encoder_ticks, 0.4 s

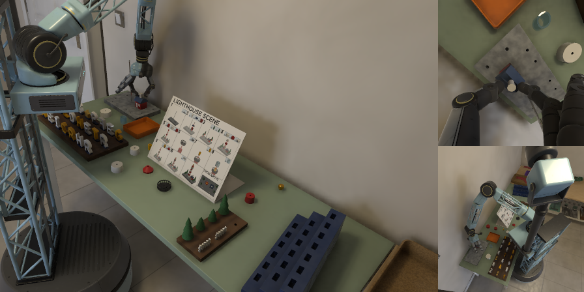R joints -30 57 31 106 -46 32 -79, 415 519 112, -6 1 -100, -98 18 6, 26, tips 0 -26 176, 30 119 162, 0 24 178, -30 117 163. Torso joints 640. Base. Camera 331 -1312 951, 24 81 -54, 97 -24 8
1703,2696,2401,3251,1524,2412,1150,26,0,-26,176,30,119,162,0,24,178,-30,117,163,640,0,0,2048

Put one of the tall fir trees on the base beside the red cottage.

1762,2622,2417,3345,1532,2405,1132,42,0,-34,176,30,125,157,0,32,178,-30,124,158,640,0,0,2048
